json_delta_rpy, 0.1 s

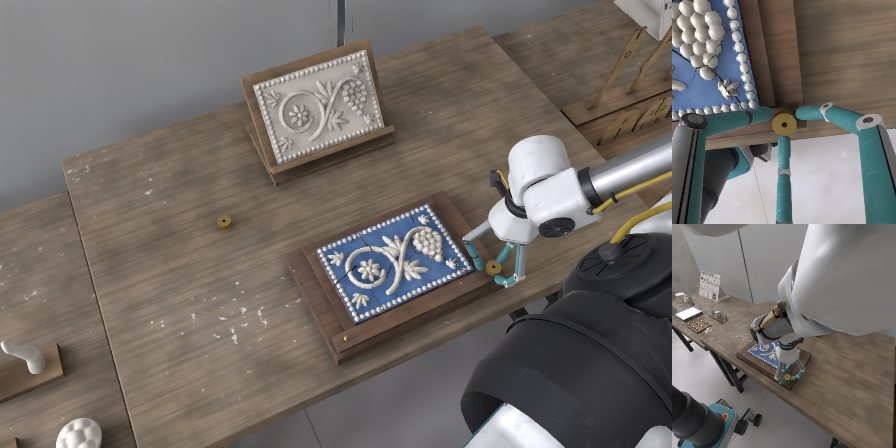R 231 -468 61, 0 0 -100, -82 -57 0, 31, tips 0 -22 200, 19 11 199, -19 11 200. Base. Camera 51 97 997, 40 -37 -84, -68 -73 0

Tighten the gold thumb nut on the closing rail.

{"arm": {"grip": 0.13, "thumb": {"thumb_x": 0.0, "thumb_y": 2.0, "thumb_z": 0.0}, "index": {"index_x": -2.5, "index_y": -0.7, "index_z": 0.0}, "middle": {"middle_x": 1.6, "middle_y": -0.9, "middle_z": 0.0}}}
